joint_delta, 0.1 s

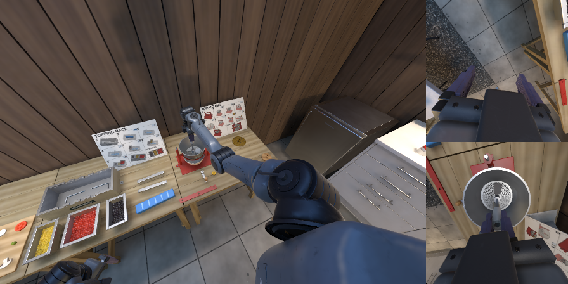R joints 37 29 33 52 -4 -98 -79, 504 -667 1054, 0 0 -100, 64 -77 0, 20. L joints 30 -9 -20 70 10 -101 12, 569 59 1015, 0 0 -100, 0 -100 0, 94. Torso joints 616. Base. Head -74 48. Camera 182 -76 1748, 19 -64 -74, -96 -28 0

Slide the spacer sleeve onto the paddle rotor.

R498499500490499512501495 B500500500 E501500
